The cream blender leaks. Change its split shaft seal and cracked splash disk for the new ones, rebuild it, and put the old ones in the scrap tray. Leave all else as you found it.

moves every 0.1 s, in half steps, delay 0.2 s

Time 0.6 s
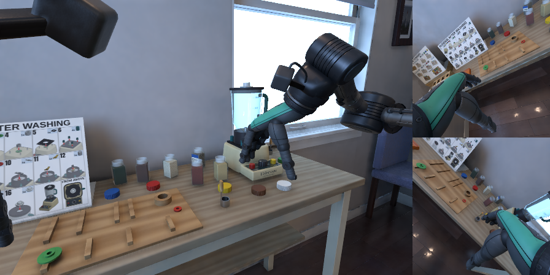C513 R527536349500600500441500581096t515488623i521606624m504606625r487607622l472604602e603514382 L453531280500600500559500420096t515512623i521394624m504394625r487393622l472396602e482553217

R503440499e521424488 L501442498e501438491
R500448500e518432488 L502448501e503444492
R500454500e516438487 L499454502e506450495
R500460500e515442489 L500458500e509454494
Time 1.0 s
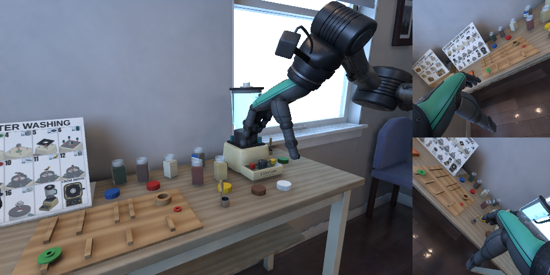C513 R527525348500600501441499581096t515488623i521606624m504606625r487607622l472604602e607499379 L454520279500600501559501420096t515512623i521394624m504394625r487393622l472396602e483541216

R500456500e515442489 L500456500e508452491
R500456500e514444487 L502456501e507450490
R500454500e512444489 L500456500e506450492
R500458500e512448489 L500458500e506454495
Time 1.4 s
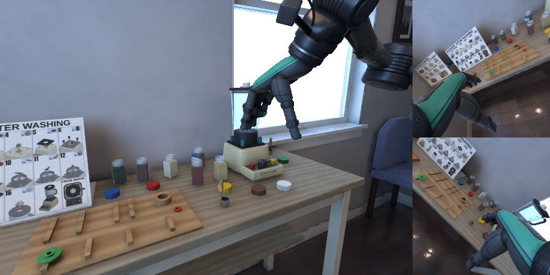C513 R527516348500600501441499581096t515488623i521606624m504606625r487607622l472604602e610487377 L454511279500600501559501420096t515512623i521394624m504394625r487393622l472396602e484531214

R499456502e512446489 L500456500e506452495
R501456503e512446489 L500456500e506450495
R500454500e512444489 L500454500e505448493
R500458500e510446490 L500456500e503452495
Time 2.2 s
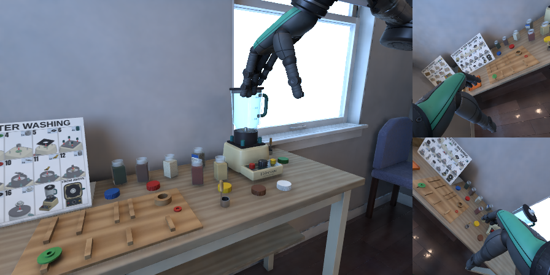C513 R527498348500600500441499581096t515488623i521606624m504606625r487607622l472604602e614466373 L454494280500600501559501420096t515512623i521394624m504394625r487393622l472396602e486511212

R500478500498500499500e506462495 L500478500498500499500e509472497
Re504480498
L501498503
hold
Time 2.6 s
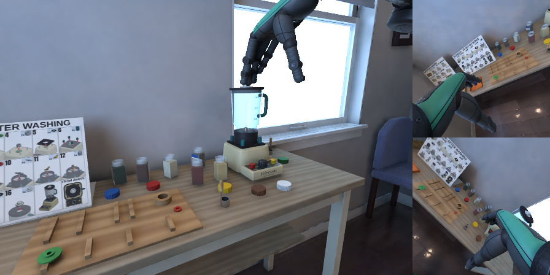C513 R527493348500600500441500581096t515488623i521606624m504606625r487607622l472604602e615458372 L453489280500600500560500420096t515512623i521394624m504394625r487393622l472396602e487505211

hold
R500496500
hold
hold
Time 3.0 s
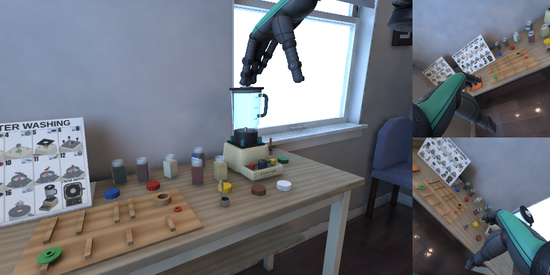C513 R527494349500600500441500581096t515488623i521606624m504606625r487607622l472604602e615459372 L453489280501600500559499420096t515512623i521394624m504394625r487393622l472396602e487505211

R501500496497500501500
R497506491494500501500e499492497
R492512483490500500500e498486496
R489516473484502501500e493488495
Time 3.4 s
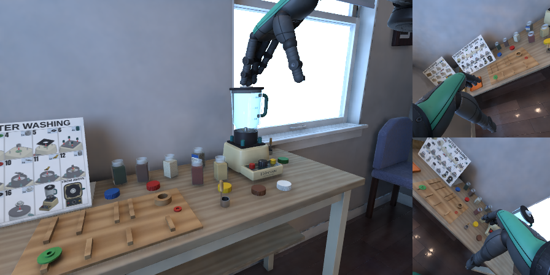C513 R527495348500600498441502580096t515488623i521606624m504606625r487607622l472604602e615458372 L454489280500600500559500420096t515512623i521394624m504394625r487393622l472396602e487505211

R486516464478502500500e492484494
R486524457473504501500e491478492
R485530451468508500500e490476490
R483526447464512499500e488474489
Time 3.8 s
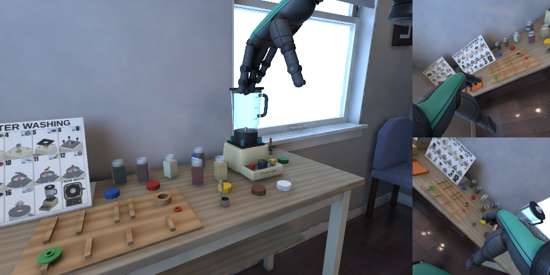C513 R524499340500599484442513580096t515488623i521606624m504606625r487607622l472604602e613455370 L454489280500600500559500420096t515512623i521394624m504394625r487393622l472396602e487505211

R483524444460518499500e487468486
R481528443454524500500e487468484
R478522444451532500500e488464482
R472516449448538501500e488462479
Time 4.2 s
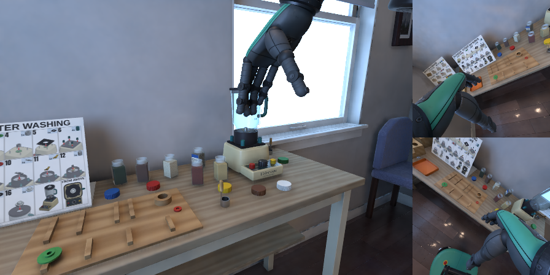C513 R520505328497590458452536580096t515488623i521606624m504606625r487607622l472604602e610449368 L454489280500600500559500420096t515512623i521394624m504394625r487393622l472396602e487505211

R466510455446546501500e487458477
R457506463444552503500e488458475
R450500473446548509500e488460475
R448502481453536519500e490470479
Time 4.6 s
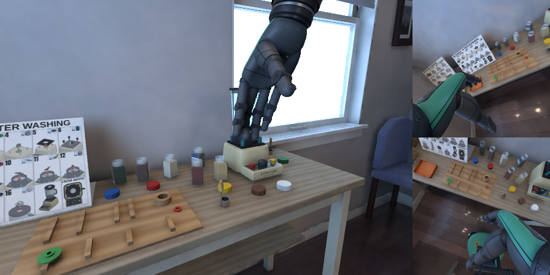C513 R513507317479569431475565572096t515488623i521606624m504606625r487607622l472604602e607441363 L453489280500600500559500420096t515512623i521394624m504394625r487393622l472396602e487505211

R451506486465522527500e492480483
R460510484476506535500e494488488
R470512484488496543500e493494493
R477512487494492547500e493498495
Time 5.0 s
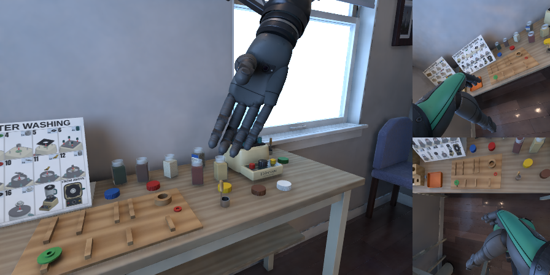C513 R502507313457543421475579556096t515488623i521606624m504606625r487607622l472604602e605437359 L454489280500600500559500420096t515512623i521394624m504394625r487393622l472396602e487505211

R482512495499492550500e492500497
R486510503504498551500
R488502511503508548500
R489498512498520542500e482498488
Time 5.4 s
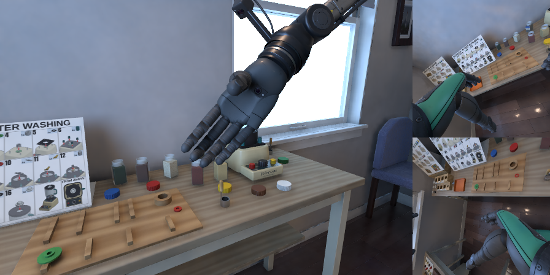C513 R497509312449526418448566553096t515488623i521606624m504606625r487607622l472604602e603437359 L453489280500600500560500420096t515512623i521394624m504394625r487393622l472396602e487505211

R486492517488536535500e475494480
R486496524480550522500e468492473
R491504535477558513500e466492469
R501514544479562505500e466492469
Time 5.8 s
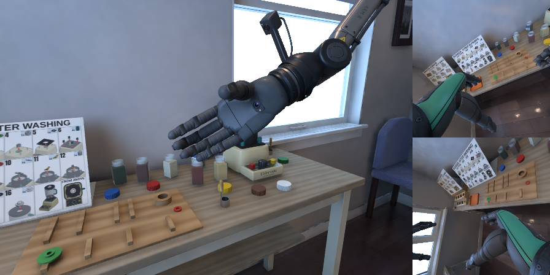C513 R494508316428506431446557561096t515488623i521606624m504606625r487607622l472604602e599436355 L454489280500600500559500420096t515512623i521394624m504394625r487393622l472396602e487505211

R516526555484566501500e467494467
R530532562492566497500e467494467
R545538565499566494500e468498468
R558534567506566492500e471496468
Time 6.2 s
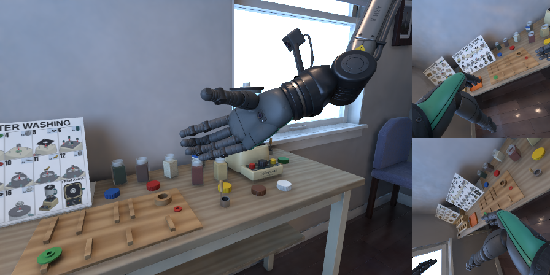C513 R497513330403499474479563575096t515488623i521606624m504606625r487607622l472604602e592435349 L454489280501600500559500420096t515512623i521394624m504394625r487393622l472396602e487505211

R574538565512564486500e471500468
R585532563516562484500e474498467
R591524558520558482500e476498469
R597518550521554480500e476502471
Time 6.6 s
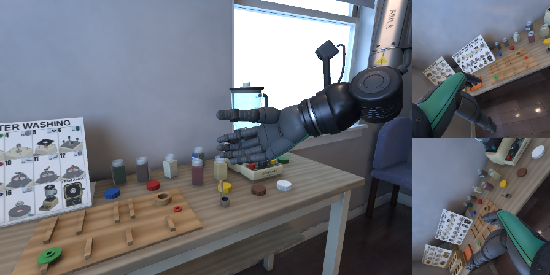C513 R512520345402508518519556581096t515488623i521606624m504606625r487607622l472604602e587434343 L453489280500600500559500420096t515512623i521394624m504394625r487393622l472396602e487505211

R598508541525550478500e479502474
R597500533526548479500e479504474
R592496525526544479500e483506476
R586488520525538478500e483502479
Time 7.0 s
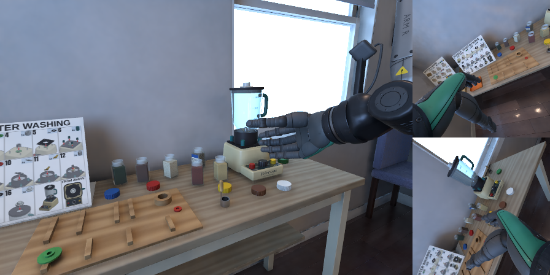C513 R530522354413515548550539578096t515488623i521606624m504606625r487607622l472604602e583434337 L454489280500600500559500420096t515512623i521394624m504394625r487393622l472396602e487505211

R579486513524534480500e486502481
R569482509522530481500e486502481
R561486503520524482500e489508485
R549482502517520485500e492500487
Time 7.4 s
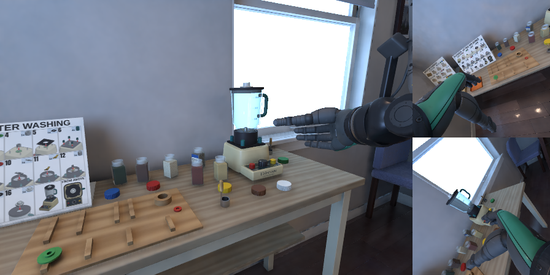C513 R548519359432516571573515567096t515488623i521606624m504606625r487607622l472604602e580435333 L454489280501600500559500420096t515512623i521394624m504394625r487393622l472396602e487505211

R540486498514518487500
R530488499511514491500
R520490499507508493500
R512494501505504496500
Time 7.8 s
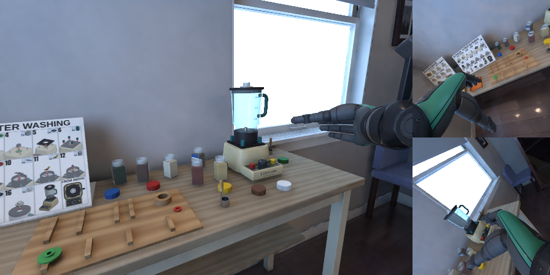C513 R556516359441514580581502559096t515488623i521606624m504606625r487607622l472604602e579435331 L453489280500600500559500420096t515512623i521394624m504394625r487393622l472396602e487505211

hold
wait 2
Rt500499500i500502500
Rt500492497i500509496m500505498r500502499
Rt498485492i500516491m500514492r500510495l499505497
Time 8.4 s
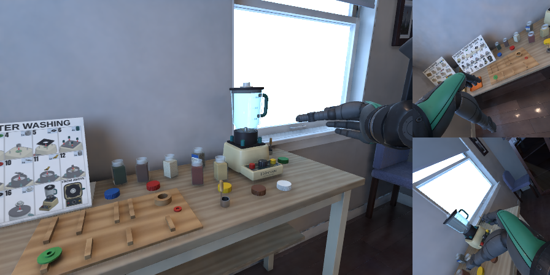C513 R557515359442514581581500558096t515488623i521606624m504606625r487607622l472604602e579435331 L453489280500600500559500420096t515512623i521394624m504394625r487393622l472396602e487505211

Rt500480487i500520486m500516489r500514491l499509493
Rt502484487i500517486m500514488r500519485l498516486
Ri500508491m500512490r500514489l499513488
Rt500496496i500504495r500509493
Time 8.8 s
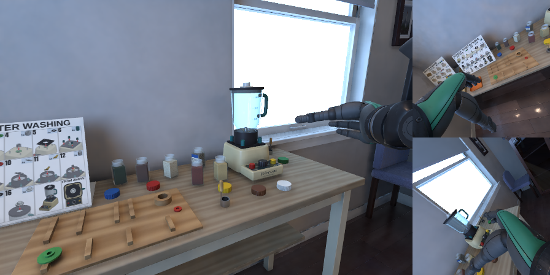C513 R557515359442514581581500558096t514469613i521623615m504621616r487619615l471610598e579435331 L454489280500600500559500420096t515512623i521394624m504394625r487393622l472396602e487505211

Rt498499498l500504495
Rt499500499l499504495
Rt500500499 B501500499
Rr500500499 B505500498
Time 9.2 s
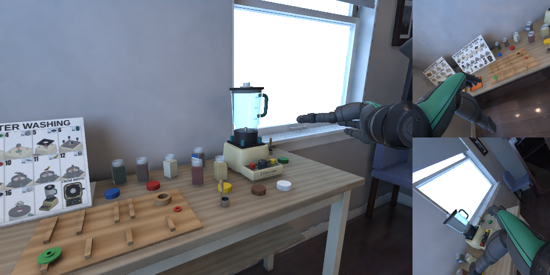C513 R557515359442514581581500558096t515464606i521629607m504630608r487631605l471620589e579435331 L454489280500600500559500420096t515512623i521394624m504394625r487393622l472396602e487505211

Rl499504496 B511499495
B517498493
B522498490
B527498488
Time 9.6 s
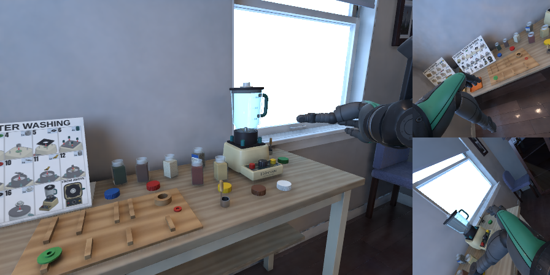C513 R557515361443514581582500557096t515464606i521629607m504630608r487630604l470624585e578435334 L453489283500600500559500419096t515512623i521394624m504394625r487393622l472396602e484505216

B532497485
B536496483
B539496482
B542496481
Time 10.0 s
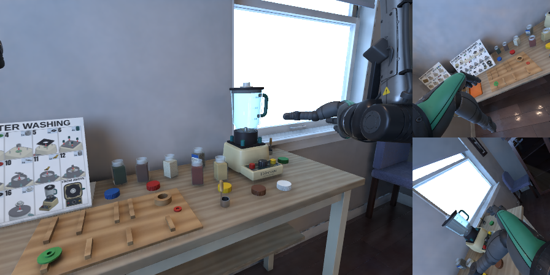C513 R554515375447514583584500554096t515464606i521629607m504630608r487631604l469625584e574435345 L446489301500600500555500417096t515512623i521394624m504394625r487393622l472396602e476505231

B545496480
B546496479
B547496478
B547495478
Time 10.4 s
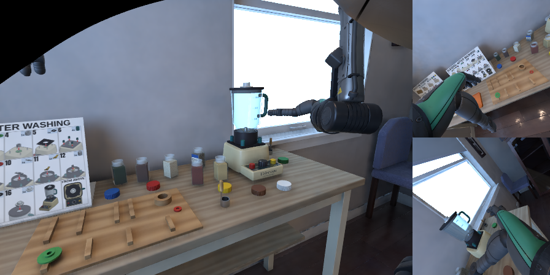C513 R551515392451514586587500549096t515464606i521629607m504630608r487631604l469625584e570435362 L439489325500600500550500414096t515512623i521394624m504394625r487393622l472396602e465505253

B547495479
B545495480
B543496480
B540496481
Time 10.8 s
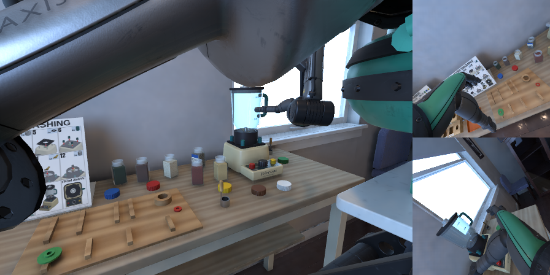C513 R549515409456514589590500544096t515464606i521629607m504630608r487631604l469625584e566435379 L434489347500600500546500411096t515512623i521394624m504394625r487393622l472396602e455505277

B537497483
B533497485
B529498487
B524498489
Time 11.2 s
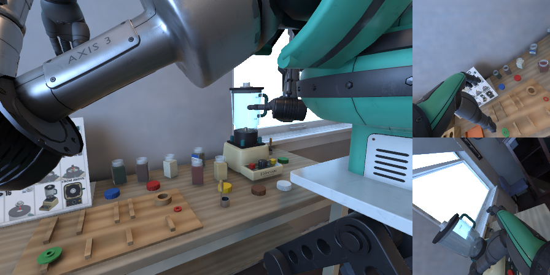C513 R549515425461514591592500540096t515464606i521629607m504630608r487631604l469625584e564435394 L430489369500600500541499409096t515512623i521394624m504394625r487393622l472396602e448505297

B518498492
L501498496 B513498494
B507499497
hold
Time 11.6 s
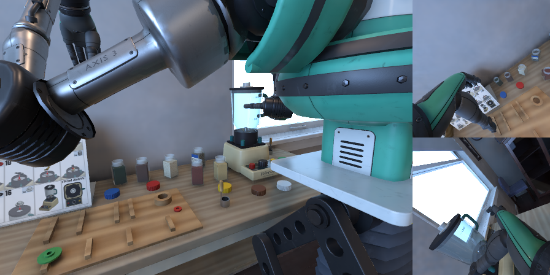C513 R548515434463514592593500537096t515464606i521629607m504630608r487631604l469625584e563435401 L429489382501600499539499408096t515512623i521394624m504394625r487393622l472396602e445505308

hold
hold
hold
hold
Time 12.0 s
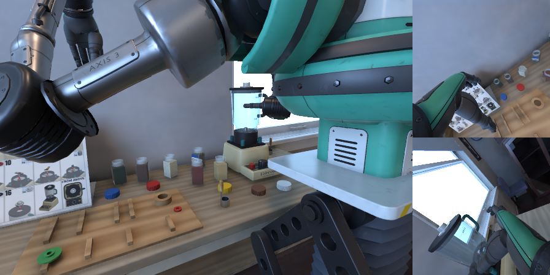C513 R549515435464514592593500537096t515464606i521629607m504630608r487631604l469625584e563435402 L429489383500600500538500408096t515512623i521394624m504394625r487393622l472396602e445505309

R498502511e506504509
R495502518e512508521
R488500535500502500500e524514539
R482500551500504500500e534520550
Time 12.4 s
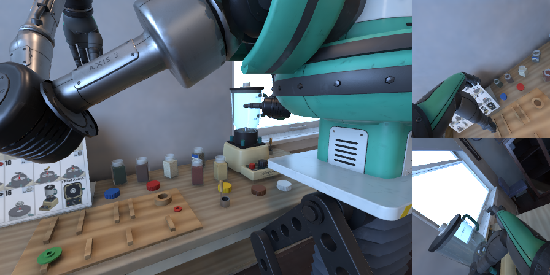C513 R548515436464514592593500537096t515464606i521629607m504630608r487631604l469625584e564436404 L429489383500600500538500408096t515512623i521394624m504394625r487393622l472396602e444505309

R476504566500504500500e541528557
R473506574500504500500e542534556
R476504571500504500500e541536550
R480504561e538536543
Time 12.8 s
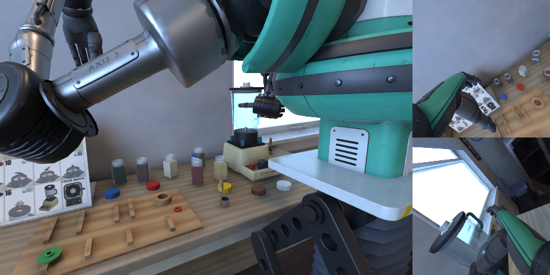C513 R544516447466514593594500534096t515464606i521629607m504631608r487631604l469625584e571441414 L429489383500600500538500408096t515512623i521394624m504394625r487393622l472396602e445505309

R485502543500502500500e528528529
R491500528e519518518
R495500511
hold
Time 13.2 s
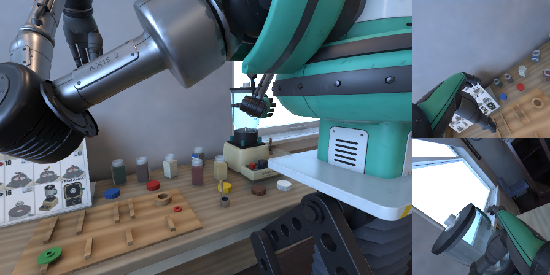C513 R540517458469514594595500532096t515464606i521629607m504631608r487631604l469625584e577447421 L429489383500600500538500408096t515512623i521394624m504394625r487393622l472396602e444505309

hold
hold
R499500502
R498502506e507508507
R499502509e513512514
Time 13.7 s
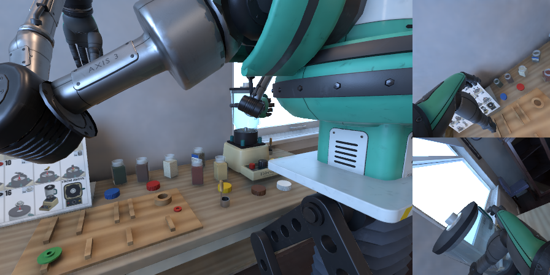C513 R540517459468514594595500532096t515464606i521629607m504631608r487631604l469625584e577447421 L429489383500600500538500408096t515512623i521394624m504394625r487393622l472396602e444505309

R499502509e514514515
R499498509e510510510
R499502509e507506505
R498500511
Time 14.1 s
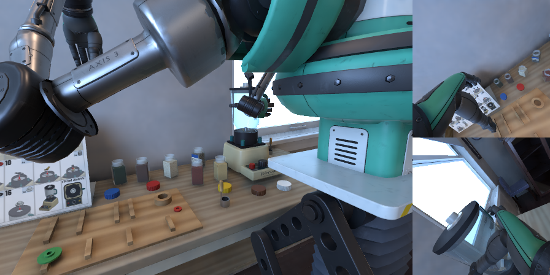C513 R539517461468514594595500532096t515464606i521629607m504631608r487631604l469625584e579450424 L429489383500600500538500408096t515512623i521394624m504394625r487393622l472396602e445505308

R498500511499500502500
R498498511
R499498509
R499498509
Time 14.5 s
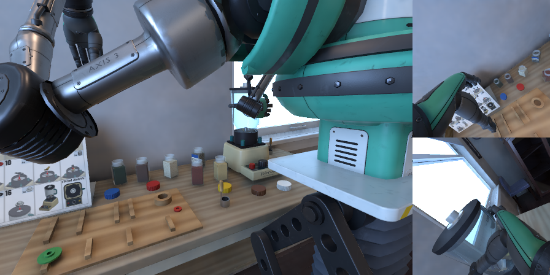C513 R539517463468514594595501532096t515464606i521629607m504631608r487631604l469625584e580450424 L429489383500600500538500408096t515512623i521394624m504394625r487393622l472396602e444505309

R499498509
R499500509
hold
Rt500501501
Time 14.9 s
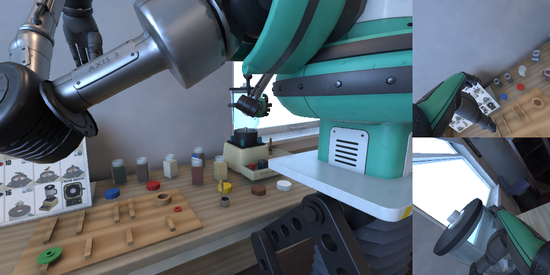C513 R539517464468514594595501532096t515463605i521629607m504631608r487631604l469625584e580450424 L429489383500600500538500408096t515512623i521394624m504394625r487393622l472396602e444505309

R502500501
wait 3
Rt499501501
hold
Ri500495504m500495504r500495505l501497504
Rt500500499i500490509m500489509r500490509l502492509
Rt500500499i500489509m500488510r500489509l502491510
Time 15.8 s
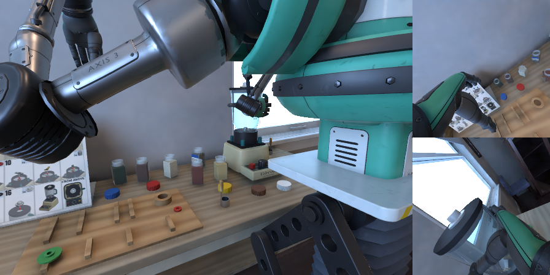C513 R539517464468514594595501532096t515464606i521629607m504630608r487630604l469625584e580450424 L429489383500600500538500408096t515512623i521394624m504394625r487393622l472396602e444505309

Ri500488509m500488509r500488509l501489510
Rt500501501i500496503m500488508r500488508l501489509
Rt500502502i500497501m500496502r500494504l500493505
Rt500506505i499495502m500500498r500498501l500499501
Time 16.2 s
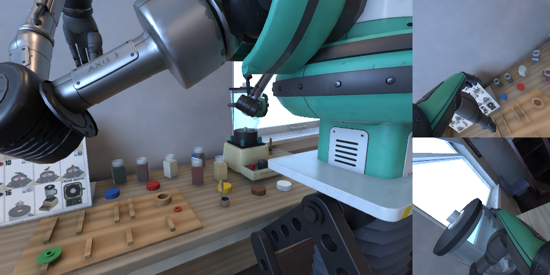C513 R539517465468514594595501532096t515463605i522620616m504617620r487616616l472612596e580450424 L429489383500600500538500408096t515512623i521394624m504394625r487393622l472396602e444505309

Rt500507505i499495502
Rt499506505r500497501
Rt499505503m500498500
hold
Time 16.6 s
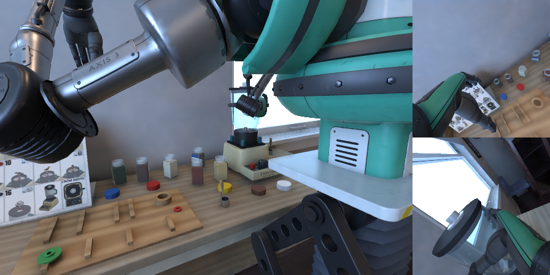C513 R539517464468514594595501532096t516464607i521619616m504617619r487615618l472609599e580450424 L429489383500600500538500408096t515512623i521394624m504394625r487393622l472396602e445505309

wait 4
Rt499504503i500495502m500498501
hold
Rt487506506i500492505m500488506r500486504l500493504
Rt484517511i501493505m500483504r500484504l500489507
Rt483526512m500485503l499491505
Rt481532508i500493504l498493504
Rt481534506i500492504r501488503l498492504
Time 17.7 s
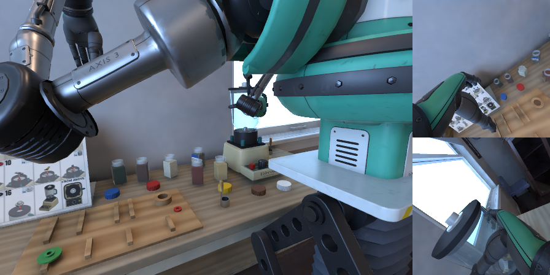C513 R539517464469514594595501532096t506471614i522618618m504613622r487612619l471605602e580450424 L429489383500600500538500408096t515512623i521394624m504394625r487393622l472396602e444505309

Rt481534504m501488502l498493504
Rt485530503i500490505m501487502r501487503l499492504
hold
hold
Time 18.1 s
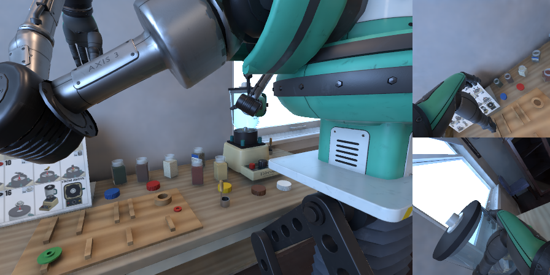C513 R539516464468514594595502532096t498479616i521619618m503613622r487612619l470605602e581450424 L429489383500600500538500408096t515512623i521394624m504394625r487393622l472396602e445505309

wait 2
R498506503
R498504503
R498502503
R498500503
R498498503
R499496502
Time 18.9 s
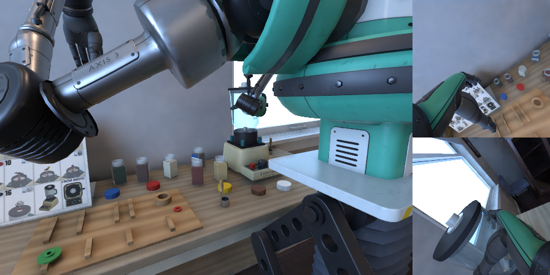C513 R539516465468514594595502532096t498479616i521620618m503613622r486612619l469605602e581449424 L429489383500600500538500408096t515512623i521394624m504394625r487393622l472396602e444505309

R499496502
R502494501
R500492500
R500492500
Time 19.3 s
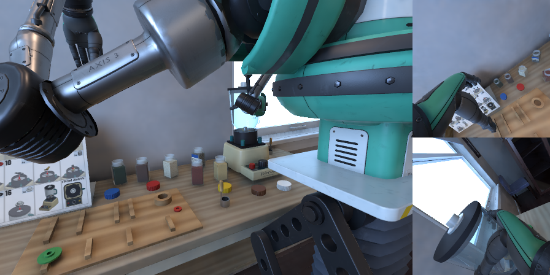C513 R538516465468514594595502532096t496479615i520619618m503613622r486612619l469605602e581449424 L429489383500600500538500408096t515512623i521394624m504394625r487393622l472396602e444505309

R501492498
R502490497
hold
R504490498
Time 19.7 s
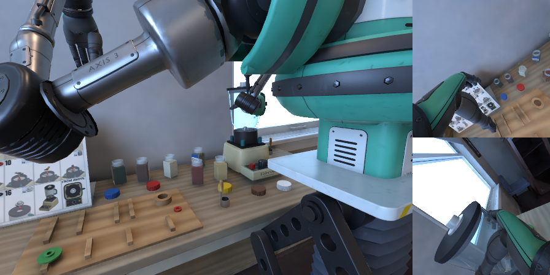C513 R538515465468514594595502532096t494480615i520619618m502613622r486613618l469606601e581448424 L429489383500600500538500408096t515512623i521394624m504394625r487393622l472396602e444505309

hold
hold
hold
R502496497
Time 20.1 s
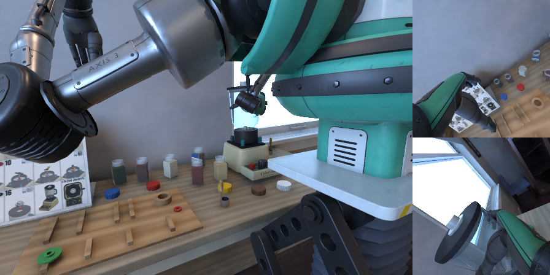C513 R538514465468514594595503532096t493480615i520619618m502613622r485613618l469606601e582448424 L429489383500600500538500408096t515512623i521394624m504394625r487393622l472396602e444505309

R502498497
R502500497
R502502497
R502504497
R504506498
R504506498
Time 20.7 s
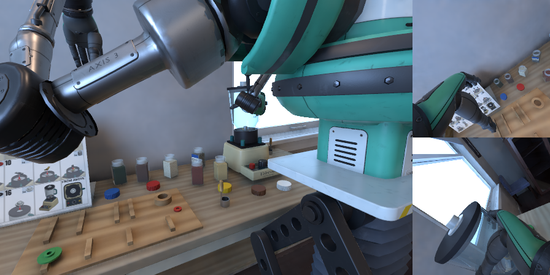C513 R538515465468514594595502532096t494480615i520619618m502613622r485613618l469606601e581448424 L429489383500600500538500408096t515512623i521394624m504394625r487393622l472396602e444505309

R503506499
R500508500
R502508501
R502510501
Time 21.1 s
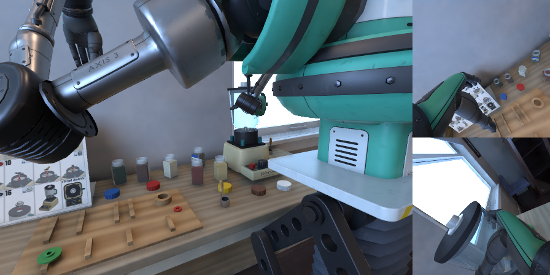C513 R539515465468514594595502532096t495480615i520619618m503613622r486612618l469606601e581449424 L429489383500600500538500408096t515512623i521394624m504394625r487393622l472396602e445505309

R501508503
hold
hold
Lt502499500i500499499
Lt527482502i501494497m500494499r500498500
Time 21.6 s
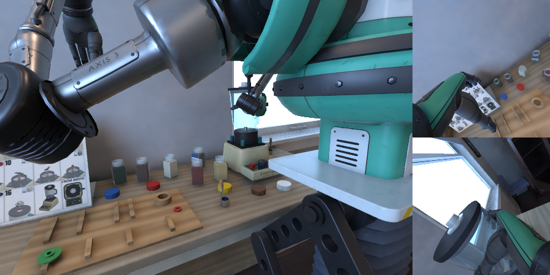C513 R539516464468514594595502532096t496479615i521619618m503613622r486612618l469605602e581449424 L429489383500600500538500408096t515512623i521394624m504394625r487393622l472396602e445505309

Lt554452492i503477488m500480496r499489496l498497498
Lt555425473i504470481m500467488r497476488l495493495
Lt522414456i504475480m500468484r496474484l491486489
Lt487431460m500480486r496476481l491485486
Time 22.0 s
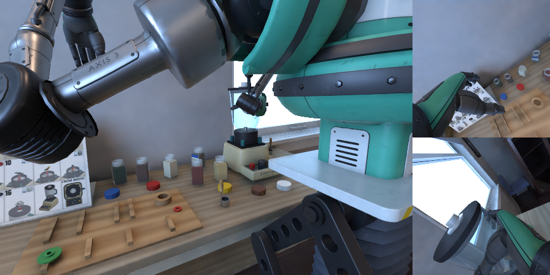C513 R539516464468514594595502532096t496479615i521619618m503613622r486612618l469605602e581449424 L429489383500600500538500408079t571466615i524373613m504372621r486380617l470394601e445505309

Lt477461477m500490491
Lt489488493i501498498m501494494r499493493
Lt497502505i501504505m500513509r500503504l498498497
Lt493509512i502514513m500569519r502537522l501515510
